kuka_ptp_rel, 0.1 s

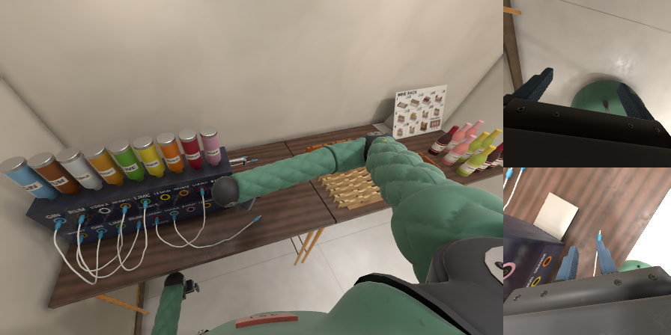R joints 64 38 -95 130 41 -111 139, 548 -124 978, 34 -37 -86, -74 -67 0, 31. L joints -12 5 -6 80 4 -67 6, 439 243 429, 0 0 -100, 0 -100 0, 110. Torso joints 850. Base. Camera 137 -24 1610, 66 -19 -72, -28 -96 0

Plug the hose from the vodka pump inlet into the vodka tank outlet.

R: PTP_REL {A1 -1.16, A2 0.28, A3 -0.42, A4 -1.38, A5 -0.47, A6 0.28, A7 2.79}
R: GRIP(25.4)
L: PTP_REL {A1 0.04, A2 -0.01, A3 0.00, A4 -0.14, A5 0.00, A6 0.10, A7 -0.01}
SET_torso({t1 0.8})
